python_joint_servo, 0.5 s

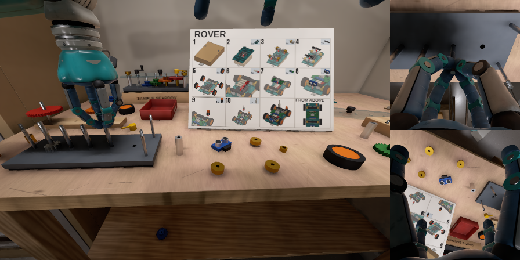R joints 93 17 -47 96 93 -115 8, 354 17 247, 0 0 -100, 0 100 0, 126, tips 0 -73 123, 72 0 123, 0 72 123, -72 0 123. L joints 50 71 -44 129 -93 96 43, 345 290 80, -4 -2 -100, 92 -39 -3, 2, tips 0 5 123, 9 0 122, 0 -10 123, -7 0 123. Torso joints 404. Base. Head 19 29. Camera 163 30 202, 83 29 -48, 33 -94 0
right.servo_j([1.623, 0.295, -0.827, 1.673, 1.631, -2.012, 0.138])
right.gripper.move(0.126)
right.move_thumb(0.000, -0.073, 0.123)
right.move_index(0.072, 0.000, 0.123)
right.move_middle(0.000, 0.072, 0.123)
right.move_ring(-0.072, 0.000, 0.123)
left.servo_j([0.876, 1.244, -0.771, 2.259, -1.618, 1.677, 0.749])
left.gripper.move(0.002)
left.move_thumb(0.000, 0.005, 0.123)
left.move_index(0.009, 0.000, 0.122)
left.move_middle(0.000, -0.010, 0.123)
left.move_ring(-0.007, 0.000, 0.123)
torso.move(0.404)
base.move(0.000, 0.000, 0.000)
head.move(0.339, 0.504)

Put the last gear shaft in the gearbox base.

left.servo_j([0.866, 1.238, -0.780, 2.256, -1.637, 1.669, 0.746])
left.gripper.move(0.000)
left.move_thumb(0.000, -0.007, 0.116)
left.move_index(-0.007, -0.003, 0.112)
left.move_middle(0.000, 0.011, 0.110)
left.move_ring(0.005, -0.003, 0.116)
